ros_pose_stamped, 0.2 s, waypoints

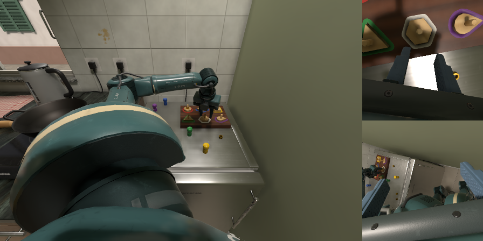R 187 -237 580, 60 31 -74, -2 -92 -40, 110. L 448 480 86, 23 17 -96, 60 -80 0, 38. Base. Head 60 38. Camera 72 75 469, 39 68 -62, 87 -50 0
right_pose: {position: {x: 0.1870, y: -0.2371, z: 0.5796}, orientation: {x: -0.930, y: 0.074, z: -0.308, w: 0.189}}
right_gripper: {position: 0.1100}
left_pose: {position: {x: 0.4476, y: 0.4797, z: 0.0862}, orientation: {x: -0.939, y: -0.314, z: -0.136, w: 0.044}}
left_gripper: {position: 0.0375}
base: {forward: 0.0000, left: 0.0000, turn_left: 0.000}
head: {pan: 1.048, tilt: 0.664}

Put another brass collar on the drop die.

right_pose: {position: {x: 0.1872, y: -0.2371, z: 0.5796}, orientation: {x: -0.930, y: 0.074, z: -0.308, w: 0.189}}
left_pose: {position: {x: 0.4506, y: 0.4292, z: 0.0771}, orientation: {x: -0.942, y: -0.296, z: -0.149, w: 0.047}}
base: {forward: -0.0001, left: -0.0001, turn_left: 0.000}
